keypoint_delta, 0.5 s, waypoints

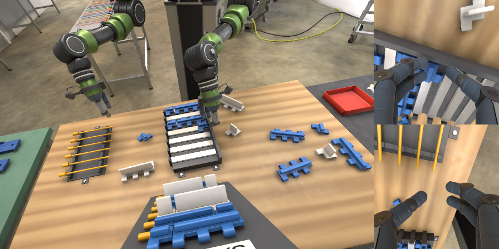R -367 454 478, -4 100 8, -45 -9 89, 27, tips 0 -22 145, 12 21 146, -12 21 146. L 34 495 430, -3 100 5, 37 6 -93, 26, tips 0 22 145, 12 -21 147, -12 -21 147. Base. Camera 576, -8 77 64, 100 10 0

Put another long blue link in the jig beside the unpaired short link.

R500500500498500504502500496t500500500i500499499m500499499 L577503491509500518472499475t500500500i500500500m500500500 B500500500
